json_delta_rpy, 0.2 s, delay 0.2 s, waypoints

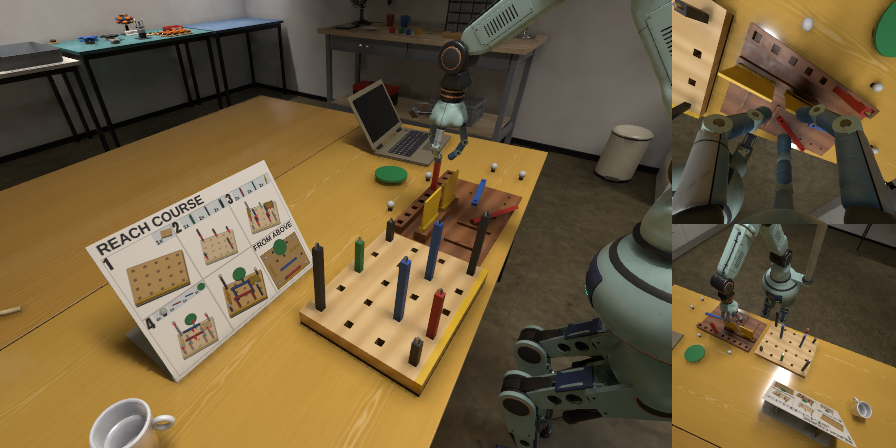R 472 -78 945, 1 -1 -100, -3 -100 1, 33, tips 0 -25 146, 21 12 146, -21 12 146. Base. Camera 182 848 1373, 47 -67 -58, -82 -57 -1

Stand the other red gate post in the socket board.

{"arm": {"position": {"x": 40.2, "y": -93.7, "z": -10.0}, "rotation": {"roll": -1.0, "pitch": 0.5, "yaw": -0.2}, "grip": 0.22, "thumb": {"thumb_x": 0.0, "thumb_y": 0.6, "thumb_z": 0.0}, "index": {"index_x": 0.0, "index_y": 0.1, "index_z": 0.0}, "middle": {"middle_x": -0.1, "middle_y": 0.1, "middle_z": 0.0}}, "base": {"forward": 0.3, "left": -0.5, "turn_left": 0.0}}
